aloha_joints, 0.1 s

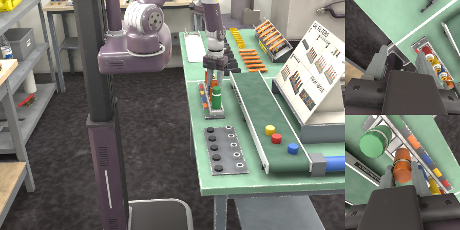R joints -42 41 39 85 0 16 163, 335 61 975, -1 -1 -100, -85 52 1, 33. L joints 40 25 18 114 0 22 0, 321 410 1111, 1 1 -100, 64 -77 0, 57. Torso joints 911. Base. Camera 112 -1519 1683, 2 88 -47, 100 -4 -4
[0.698, 0.438, 0.306, 1.997, -0.007, 0.390, 0.002, 0.60, -0.734, 0.708, 0.677, 1.482, 0.007, 0.287, 2.847, 0.35, 0.911, 0.000, 0.000, 0.000]

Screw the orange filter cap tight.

[0.698, 0.439, 0.306, 1.996, -0.007, 0.391, 0.003, 0.60, -0.732, 0.712, 0.675, 1.478, 0.007, 0.289, 2.854, 0.52, 0.911, 0.000, 0.000, 0.000]
